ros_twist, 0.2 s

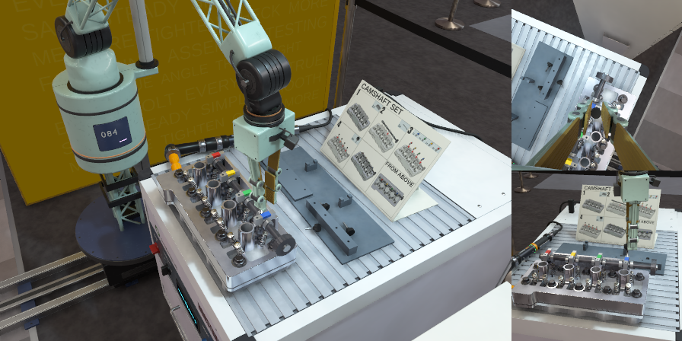R 873 212 244, 1 2 -100, 26 -97 -2, 24. Camera 1572 -217 995, -67 39 -63, 50 87 0

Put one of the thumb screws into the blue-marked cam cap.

twist: {linear: {x: -0.013, y: -0.024, z: -0.039}, angular: {x: 0.01, y: 0.03, z: -0.01}}
gripper: {position: 0.000}
